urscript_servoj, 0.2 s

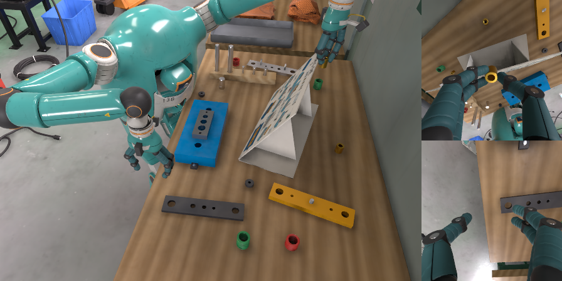R joints 92 91 -59 119 103 -93 16, 419 -308 133, 0 0 -100, 82 58 0, 69, tips 0 -44 146, 12 43 146, -12 42 146. L joints 136 54 -90 52 -67 109 -61, 584 228 333, 0 1 -100, 0 -100 -1, 13, tips 0 17 145, 12 -13 147, -12 -13 147. Torso joints 430. Base. Camera 929 -547 784, -52 48 -71, 69 73 -1
servoj([1.6034, 1.5930, -1.0237, 2.0712, 1.8023, -1.6176, 0.2779]) # right
rq_move(115) # right
set_thumb([0.000, -0.044, 0.146]) # right
set_index([0.012, 0.043, 0.146]) # right
set_middle([-0.012, 0.042, 0.146]) # right
servoj([2.3819, 0.9464, -1.5789, 0.9087, -1.1626, 1.9026, -1.0697]) # left
rq_move(229) # left
set_thumb([0.000, 0.017, 0.145]) # left
set_index([0.012, -0.013, 0.147]) # left
set_middle([-0.012, -0.013, 0.147]) # left
set_torso([0.430])
set_base([0.000, 0.000, 0.0000])

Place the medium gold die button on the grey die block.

servoj([1.6036, 1.5941, -1.0229, 2.0724, 1.8030, -1.6172, 0.2782]) # right
servoj([2.4261, 0.9216, -1.5915, 1.0165, -1.0955, 1.8692, -0.9292]) # left
rq_move(254) # left
set_thumb([0.000, 0.010, 0.143]) # left
set_index([0.012, -0.007, 0.145]) # left
set_middle([-0.012, -0.007, 0.145]) # left
set_base([0.000, 0.000, 0.0001])
